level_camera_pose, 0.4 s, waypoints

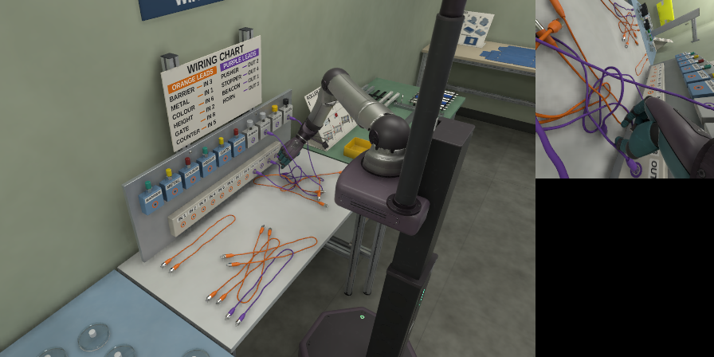R 74 988 1504, -40 88 24, -52 0 -86, 9, tips 15 29 124, 15 64 125, 7 44 74, -10 40 66, -21 39 60. Base. Camera 1055, 0 58 82, 100 0 0
R518747626460588524448500414009t500500500i500500500m500500500r500500500l500500500 B500500500

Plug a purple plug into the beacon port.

R519755626460588524448500414009i499500500l500500499 B499500500
